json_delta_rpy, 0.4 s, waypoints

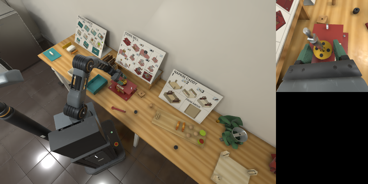R 248 -416 112, -61 -56 -57, -67 74 0, 63. Base. Camera -450 -164 1121, 45 -27 -85, -43 -90 5

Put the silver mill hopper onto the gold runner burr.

{"arm": {"position": {"x": 2.2, "y": 2.3, "z": 1.9}, "rotation": {"roll": -0.1, "pitch": 0.2, "yaw": 0.0}, "grip": 0.76}, "base": {"forward": 0.1, "left": 0.0, "turn_left": 0.0}}
